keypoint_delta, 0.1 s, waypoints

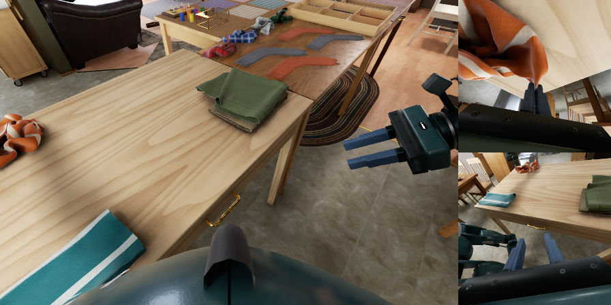R 236 312 279, -80 58 15, 18 0 98, 38. L -764 448 353, -48 88 6, -12 0 -99, 4. Base. Head 0 48. Camera 1315, 0 74 67, 100 0 0

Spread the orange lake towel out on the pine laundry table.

R500472500 L501473500499498504498498495 B500500500 E504498
